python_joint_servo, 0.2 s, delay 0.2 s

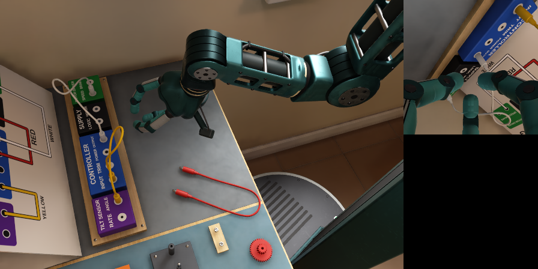R joints -51 3 107 -12 -103 -15, 369 315 116, 47 54 -70, 20 70 68, 20, tips 0 -18 153, 16 9 153, -16 9 152. Torso joints 774. Base. Camera -5 544 757, 35 -39 -85, -68 -73 6
arm.servo_j([-0.888, 0.044, 1.873, -0.208, -1.790, -0.258])
arm.gripper.move(0.020)
arm.move_thumb(0.000, -0.018, 0.153)
arm.move_index(0.016, 0.009, 0.153)
arm.move_middle(-0.016, 0.009, 0.152)
torso.move(0.774)
base.move(0.000, 0.000, 0.000)

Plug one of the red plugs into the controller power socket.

arm.servo_j([-1.006, -0.013, 1.940, 0.170, -1.831, 0.569])
arm.gripper.move(0.019)
arm.move_middle(-0.015, 0.009, 0.153)
